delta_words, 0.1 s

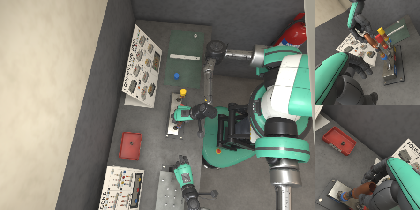R 66 1047 230, 0 100 0, -99 0 14, 17, tips 15 29 124, 23 61 125, 3 61 125, -10 43 56, -22 42 51. L 78 1073 22, -9 91 39, 20 40 -89, 37, tips 15 -21 124, 24 -73 125, 6 -73 125, -10 -41 66, -21 -40 59. Base. Camera 1281, -5 96 29, 100 5 0

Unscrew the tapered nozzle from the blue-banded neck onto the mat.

R up 11 close 15t503532486i498485494m502483491r500500500l501500500 L right 0 close 1t500500500m500500500r500500500l500500500 B500500500
